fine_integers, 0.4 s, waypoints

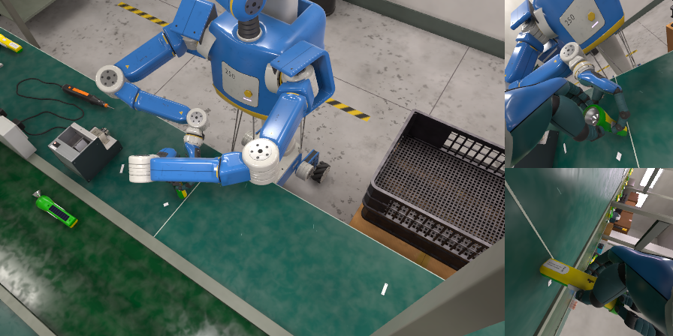R 499 1 853, 83 -30 -48, 33 94 -2, 31, tips 14 23 124, 20 69 125, 4 69 125. L 499 3 924, 0 -1 -100, 90 44 0, 45, tips 15 -16 124, 21 -74 125, 4 -76 125. Base. Camera 839 637 2023, -39 -34 -86, -59 81 -5
49890,63,85281,3364,20472,-2227,3088,1425,2310,12412,2013,6901,12530,352,6895,12547,49912,271,92360,16520,26656,-113,4455,1482,-1551,12438,2088,-7438,12536,391,-7574,12518,0,0,0

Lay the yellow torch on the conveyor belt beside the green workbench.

49886,53,85333,3362,20467,-2227,1616,1593,5486,11319,2027,4740,11834,445,5761,12202,50027,415,92160,21810,22634,47,3007,1623,-3635,12047,2025,-6067,12254,440,-6839,12336,5,0,-5
